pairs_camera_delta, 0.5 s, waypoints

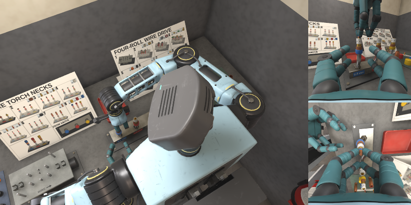R -146 97 987, 2 50 87, -42 -78 46, 3, tips 18 -7 131, 19 12 131, -19 6 130, -19 -5 130. L -152 192 1001, -11 -95 30, 99 -11 4, 42, tips 19 29 131, 19 -30 132, -19 -29 131, -19 29 131. Base. Camera 1079, -2 -50 -86

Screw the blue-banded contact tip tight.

R: position x=-2 y=+10 z=-6 rotation rx=+1.0 ry=+19.8 rz=+34.6 grip=-3 thumb thumb_x=+0 thumb_y=+15 thumb_z=-8 index index_x=+0 index_y=-20 index_z=-10 middle middle_x=+0 middle_y=-18 middle_z=-10 ring ring_x=+0 ring_y=+18 ring_z=-11 | L: position x=+0 y=+0 z=+0 grip=-1 thumb thumb_x=+0 thumb_y=+0 thumb_z=+0 index index_x=+0 index_y=+0 index_z=+0 middle middle_x=+0 middle_y=+0 middle_z=+0 ring ring_x=+0 ring_y=+0 ring_z=+0 | base forward=+0 left=+0 turn_left=+0.0
